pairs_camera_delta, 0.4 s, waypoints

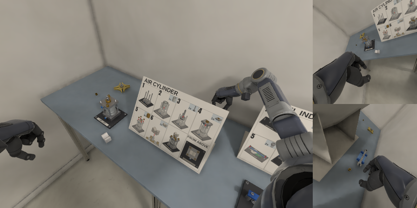R 318 17 780, 0 74 67, -80 -40 44, 15, tips 15 26 124, 15 67 125, 6 43 74, -10 40 67, -21 39 60. L -343 130 437, 0 74 67, -13 67 -73, 12, tips 15 -28 124, 15 -66 125, 7 -44 74, -10 -40 66, -21 -39 60. Base. Head -18 42. Camera 673, 0 -74 -67

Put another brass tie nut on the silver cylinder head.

R: position x=-45 y=+58 z=+62 rotation rx=+0.1 ry=+3.6 rz=+3.3 thumb thumb_x=+0 thumb_y=+0 thumb_z=+0 index index_x=+0 index_y=+0 index_z=+0 middle middle_x=+0 middle_y=+0 middle_z=+0 ring ring_x=+0 ring_y=+0 ring_z=+0 little little_x=+1 little_y=+0 little_z=-1 | L: position x=+0 y=+0 z=+0 grip=-1 thumb thumb_x=+0 thumb_y=+0 thumb_z=+0 index index_x=+0 index_y=+0 index_z=+0 middle middle_x=+0 middle_y=+1 middle_z=+0 ring ring_x=+0 ring_y=+0 ring_z=+0 little little_x=+1 little_y=+0 little_z=-1 | base forward=+0 left=+0 turn_left=+0.0 | head pan=+0.1 tilt=+0.0
